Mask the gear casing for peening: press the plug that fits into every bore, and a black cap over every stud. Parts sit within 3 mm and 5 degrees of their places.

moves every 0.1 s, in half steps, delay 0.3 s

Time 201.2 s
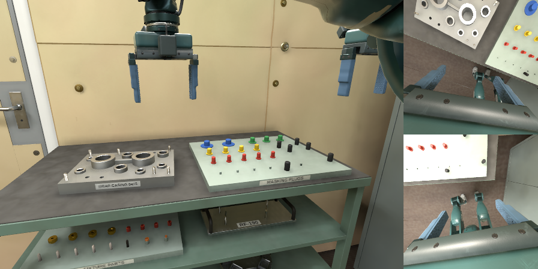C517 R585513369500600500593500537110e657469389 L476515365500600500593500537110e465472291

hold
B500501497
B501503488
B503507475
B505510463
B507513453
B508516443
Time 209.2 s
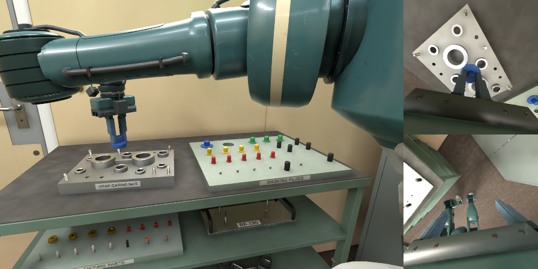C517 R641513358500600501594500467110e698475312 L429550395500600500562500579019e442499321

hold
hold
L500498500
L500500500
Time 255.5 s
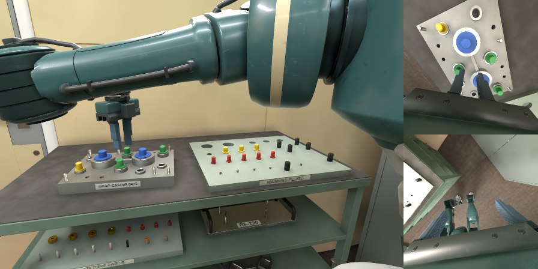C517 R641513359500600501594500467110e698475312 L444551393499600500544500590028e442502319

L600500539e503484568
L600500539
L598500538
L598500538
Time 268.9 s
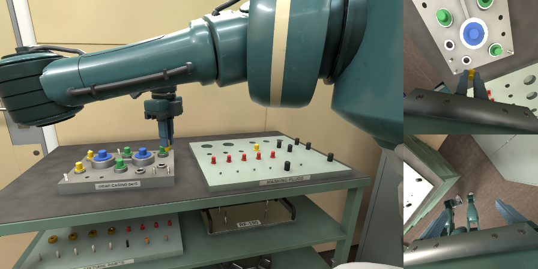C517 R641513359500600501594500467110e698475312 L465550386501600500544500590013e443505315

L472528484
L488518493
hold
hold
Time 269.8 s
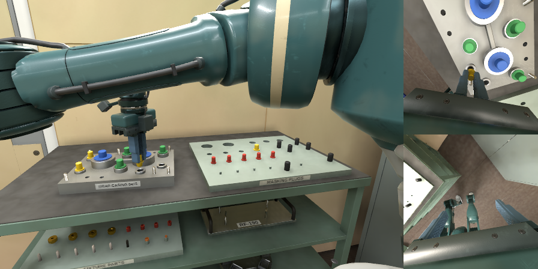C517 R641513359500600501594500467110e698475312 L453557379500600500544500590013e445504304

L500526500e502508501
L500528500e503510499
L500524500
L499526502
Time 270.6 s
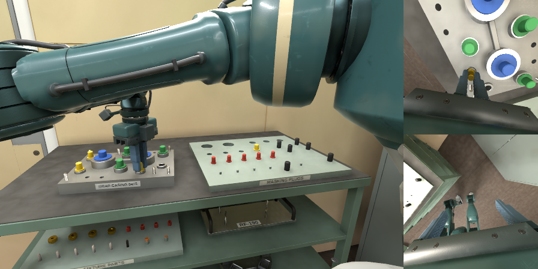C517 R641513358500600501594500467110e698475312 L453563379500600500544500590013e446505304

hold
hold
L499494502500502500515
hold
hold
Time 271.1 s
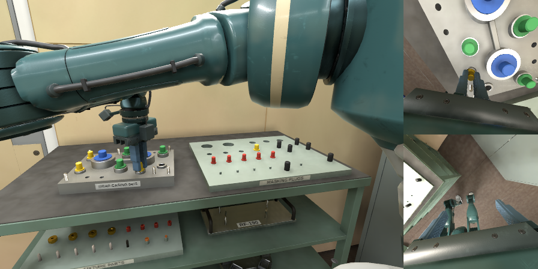C517 R641513359500600501594500467110e698474312 L453563379500600500544500590013e446505304

hold
L500498500
L502482501
L507464504e499502506
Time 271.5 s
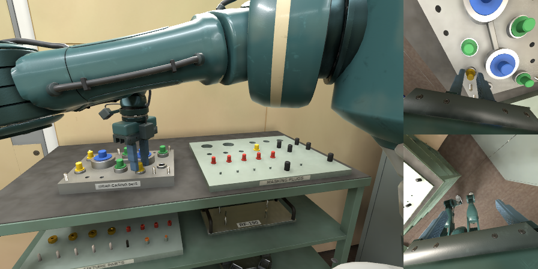C517 R641513359500600501594500467110e698474312 L453562379500600500545500589028e445504305

L532460516e494502522
L560468532e489498544
L582482542e486492566
L592494548e485484579
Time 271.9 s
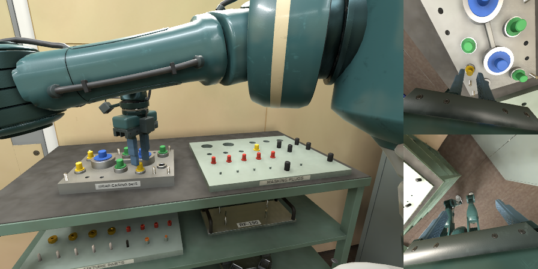C517 R641513358500600501594500467110e698475312 L456556380500600500545500589028e445504306

L596500550e488478590
L596502550e496480599
L596500550
L594498549
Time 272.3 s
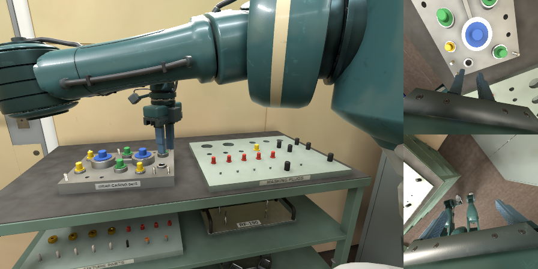C517 R641513359500600501594500467110e698475312 L475553391500600500545501589028e442501324

L594500549
L596500550
L596500550
L596500550
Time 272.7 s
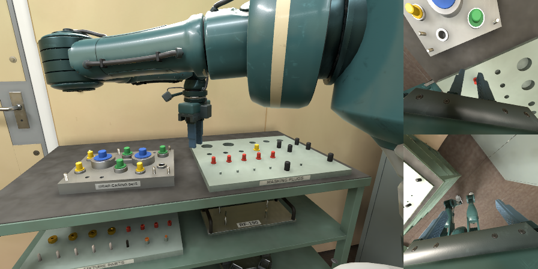C517 R641513359500600501594500467110e698475312 L495553402499600500545501589028e444494347

L596500550
L596498550e567464589
L596498550
L594500549
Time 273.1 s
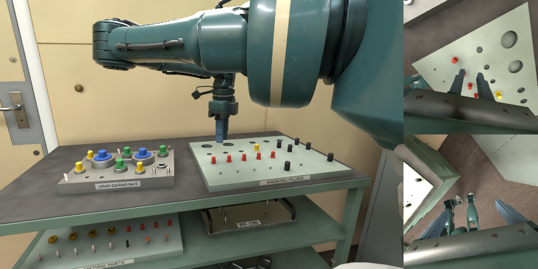C517 R641513359500600501594500467110e698475312 L516554413499600500545501589028e456486371

L587508545
L576516541501500498500
L553524528
L530526517
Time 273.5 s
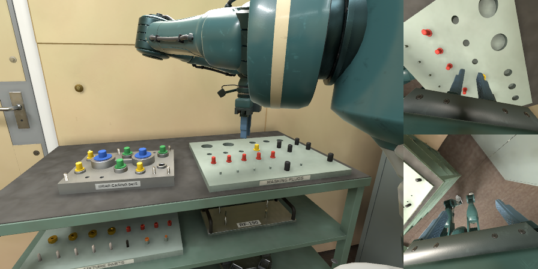C517 R641513359500600501594500467110e698475312 L536554423499600500545501589028e473481387

L512516507
hold
hold
hold
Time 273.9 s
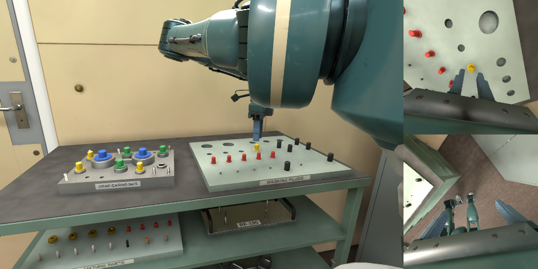C517 R641513359500600501594500467110e698475312 L544559428500600500544500590028e481482393

hold
L497522501
L497542501
L498542499
L500530500500500500471
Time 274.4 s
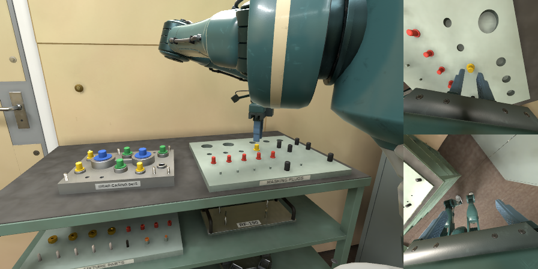C517 R641513359500600501594500467110e698475312 L544559428500600500545500589028e481483393

L500518500
L500510500
hold
hold
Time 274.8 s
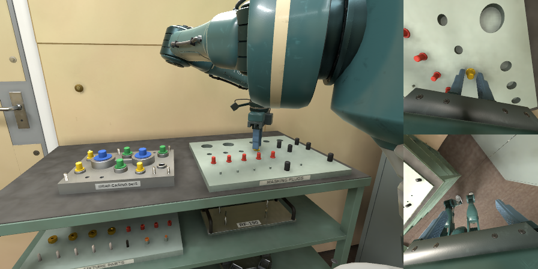C517 R641513359500600501594500467110e698475312 L543567428500600500545500589019e482486394

hold
L500484500e497488498
L495464497e492476493
L476446489e466476478
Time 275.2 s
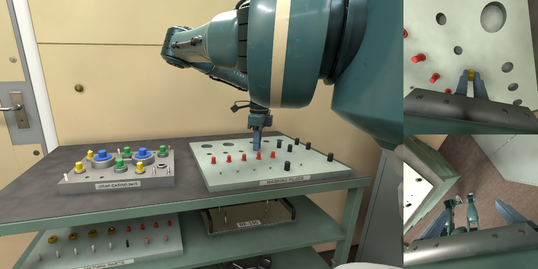C517 R641513358500600501594500467110e698475312 L543567428500600500545500589013e482486394

L452440475e445484464
L429448467e427488450
L415466459
L408478455
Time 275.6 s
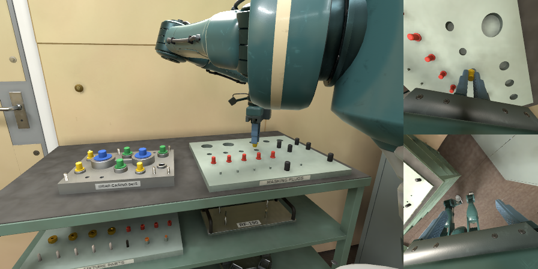C517 R641513359500600501594500467110e698475312 L538557425500600500545499589013e475481389

L405488453
L404496450
L405500453
L405502453
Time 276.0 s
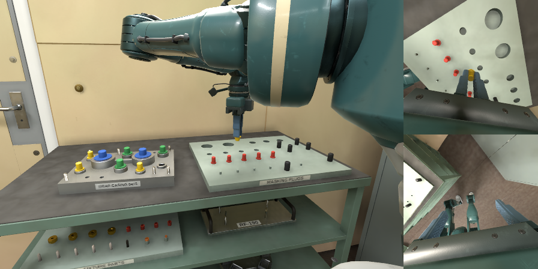C517 R641513359500600501594500467110e698474312 L519552415501600500545499589013e458484373

L405500453
L405500453e463548391
L405500453e475552394
L405502453
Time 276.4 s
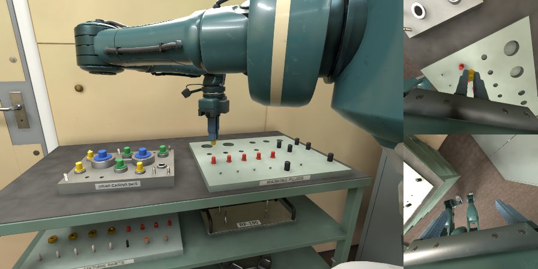C517 R641513359500600500594500467110e698474312 L499552405501600500545500589013e446492351

L405502453
L412508457
L423516461e504522424
L446524474
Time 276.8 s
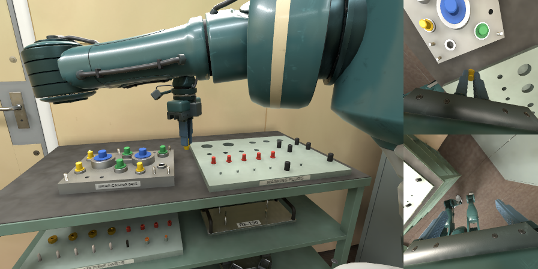C517 R641513359500600501594500467110e698475312 L478552394501600500545500589013e442501328

L468524487
L487516495
hold
hold
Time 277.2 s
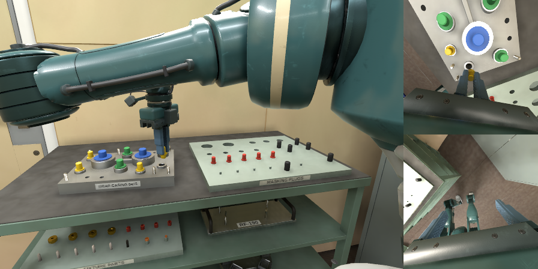C517 R641513358500600501594500467110e698475312 L466556388500600500545500589013e443504317

hold
L502508501
L503516499
L501522498
L500526500
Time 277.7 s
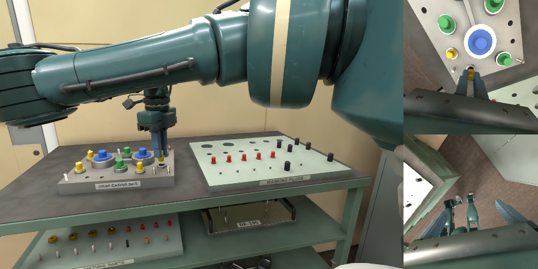C517 R641513359500600501594500467110e698475312 L466557387500600500545500589013e443504316

L500528500e501506498
L500526500
L500524500
L500526500
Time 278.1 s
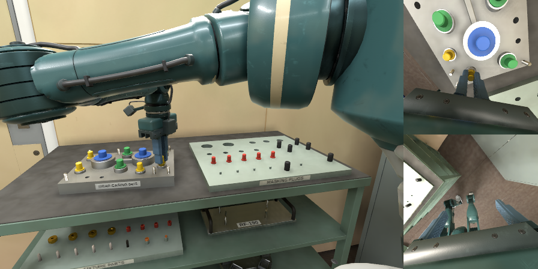C517 R641513358500600501594500467110e698475312 L466562387500600500545500589013e443504316

L500512500
L500498500
L500494500
hold
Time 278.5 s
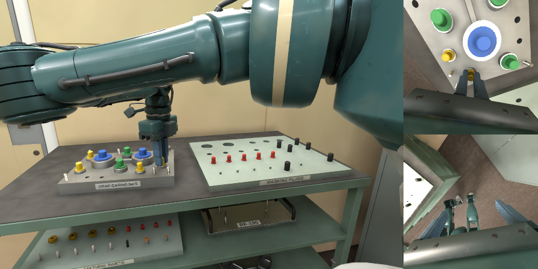C517 R641513358500600501594500467110e698475312 L466563387500600500545500590013e443504316

hold
hold
L500494500500500500515
hold
hold
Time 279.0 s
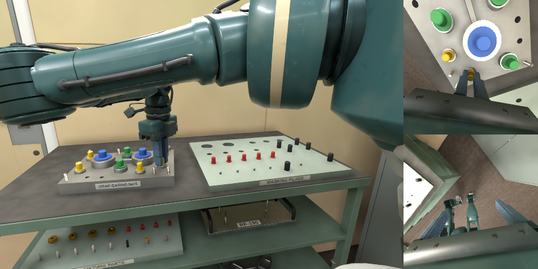C517 R641513359500600500594500467110e698475312 L466563387500600500545500590013e443504316

hold
L500498500
L500484500
L505470503e501508503
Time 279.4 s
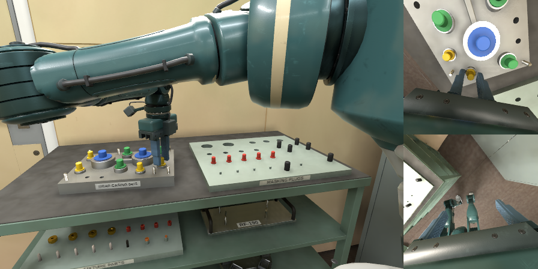C517 R641513359500600501594500467110e698475312 L466562387500600500545500590028e443504316

L529466510e498502520
L555470517e495492541
L578482524e493484561
L590494528500500500496e496480576
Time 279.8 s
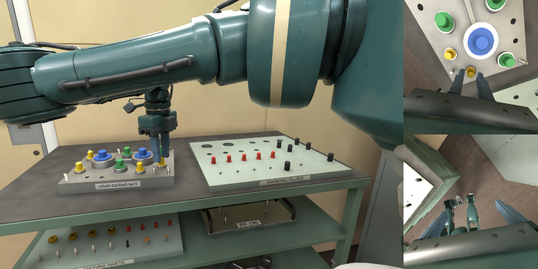C517 R641513359500600501594500467110e698474312 L467557388500600500544500590028e443504318

L593500530e502474589
L594502528
L586508526
L575514522
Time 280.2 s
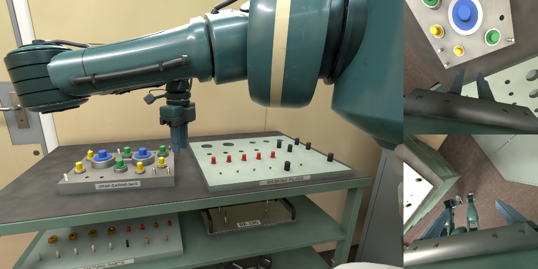C517 R641513359500600501594500467110e698475312 L484554393500600500545500590024e442500334

L551520515
L527522509
L510514503
L503504502
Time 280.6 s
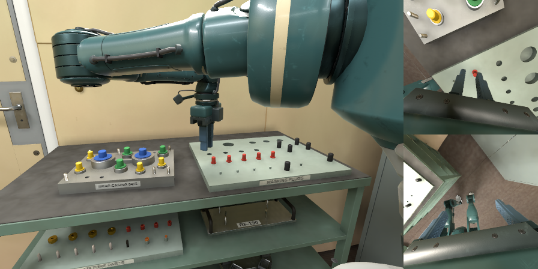C517 R641513359500600501594500467110e698474312 L501556399499600500545500589024e446493351

hold
hold
L497522501
L497540501
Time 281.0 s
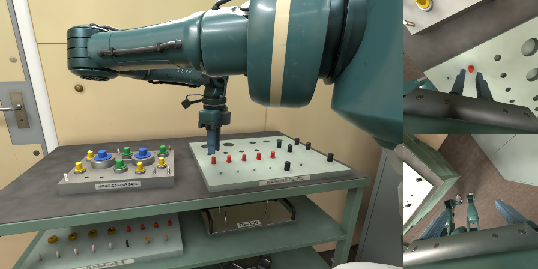C517 R641513359500600501594500467110e698474312 L504559400500600500545500590024e446492353

L498542499
L500530500500500500475
L500518500
L500508500
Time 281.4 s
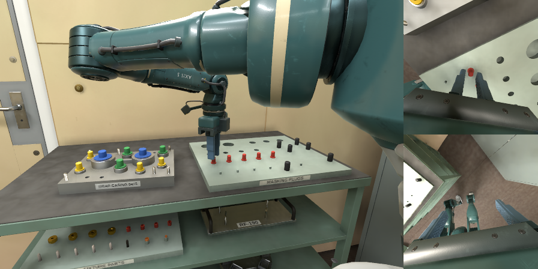C517 R641513359500600501594500467110e698474312 L503565400500600500545500590024e447492354

hold
hold
hold
hold
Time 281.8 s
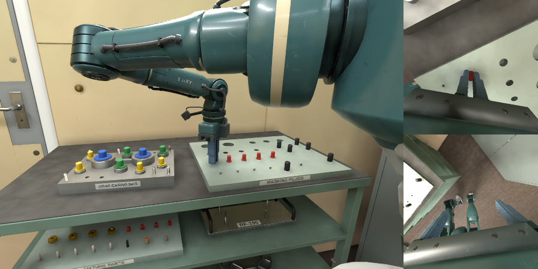C517 R641513359500600501594500467110e698474312 L503567400500600500545500590010e447491355

L500482500
L497460498
L474440492
L451432486
L426440476
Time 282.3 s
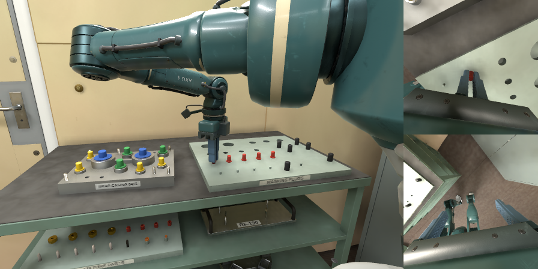C517 R641513359500600500594500467110e698474312 L503563400500600500545500590010e446492353

L408456471
L399470468
L397478467
L394486467e503530414
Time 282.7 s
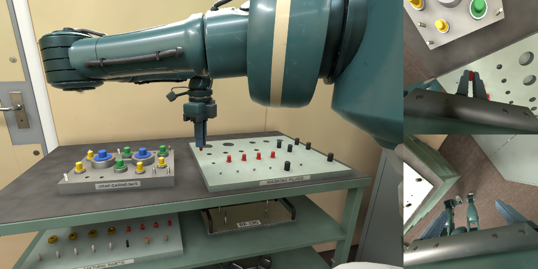C517 R641513359500600501594500467110e698474312 L489551395500600500544499590010e442498336

L393494466e507522423
L391500465e507496428
L393500466
L393500466
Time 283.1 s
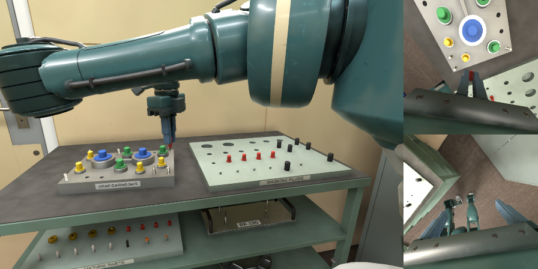C517 R641513359500600500594500467110e698475312 L466547388501600500544499590010e443503317

L393504466
L394512467e509502468
L398520469e506506481
L406532472e505508487
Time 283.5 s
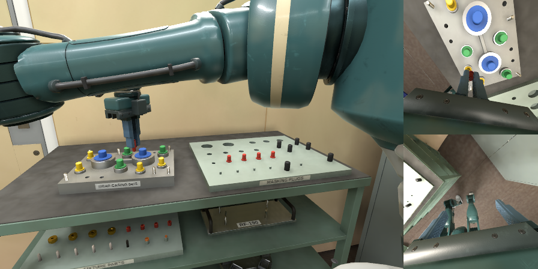C517 R641513359500600501594500467110e698475312 L443548380501600500545500590010e445501305

L420540475
L447540484
L474536492
L492522498
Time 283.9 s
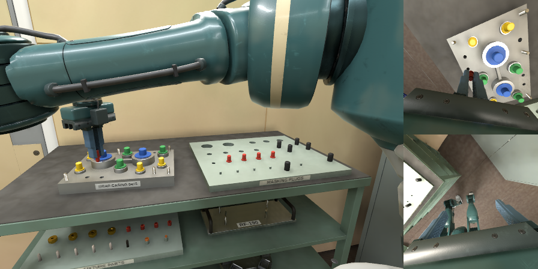C517 R641513359500600501594500467110e698475312 L423554373501600500545500590010e446502302

hold
L500500500
hold
hold
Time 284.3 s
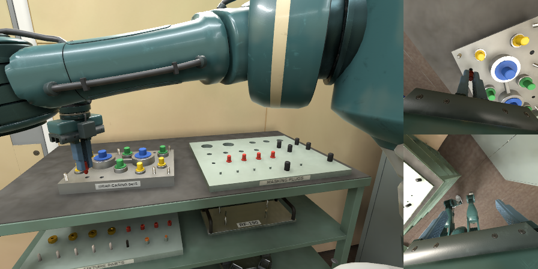C517 R641513359500600501594500467110e698475312 L420559372500600500545500590010e446503302

L500508500
L500516500
L499522502
L499526502e502510501
L500528500e503512499
L500528500e502512501
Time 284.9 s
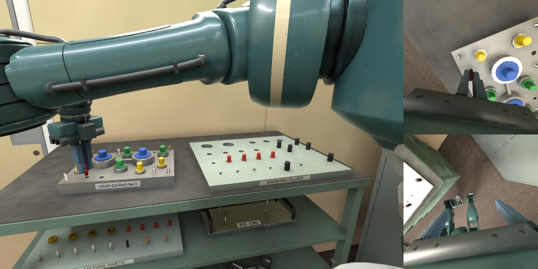C517 R641513359500600501594500467110e698475312 L420561372500600500544500590010e446503302

L500526500
L500526500
L500512500
L500498500
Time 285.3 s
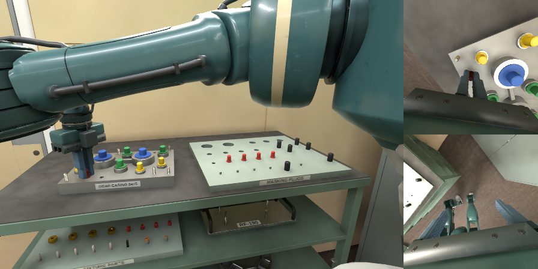C517 R641513358500600501594500467110e698475312 L420565372500600500544500590010e446505303

L500496500
hold
hold
hold
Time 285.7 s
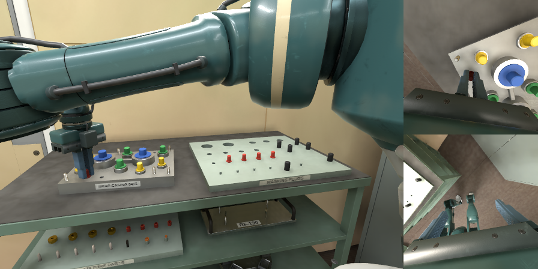C517 R641513359500600500594500467110e698475312 L420565372500600500545500590010e446504302

L500494500501498498514
hold
L500498500
hold
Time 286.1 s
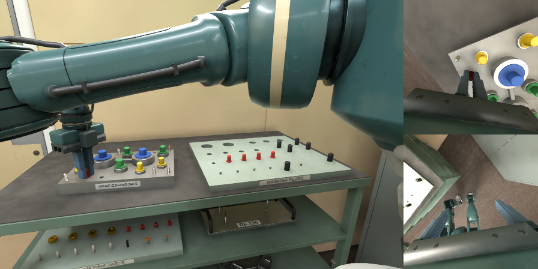C517 R641513359500600501594500467110e698475312 L420564372500600500544500590015e446504302

L500498500
L500482500
L506464501
L530452508e499496502
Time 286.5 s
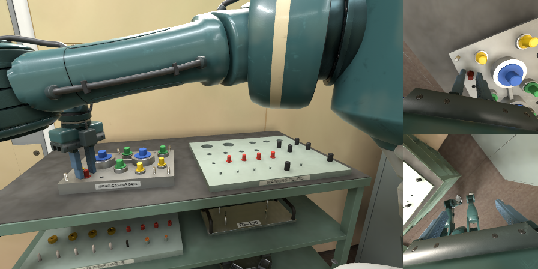C517 R641513359500600501594500467110e698475312 L420564372501600500544500590024e446504302

L557448517
L580460525
L594478528e496500516
L602490531e494504522
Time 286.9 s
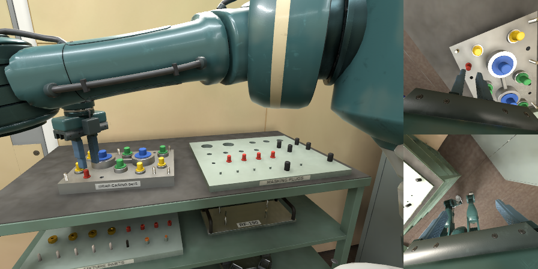C517 R641513359500600501594500467110e698475312 L426554374500600500544499590024e446503302

L604496532e492500530
L602500531e491500536
L604500532e489496547
L604500532e490492559
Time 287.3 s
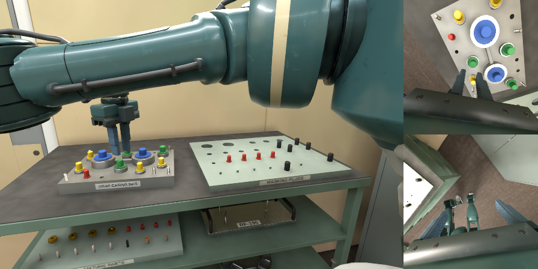C517 R641513359500600500594500467110e698475312 L447551381500600500544500590024e445502306

L604500532e491490568
L602500531e495488578
L602500531e496482583
L602500531e502474593
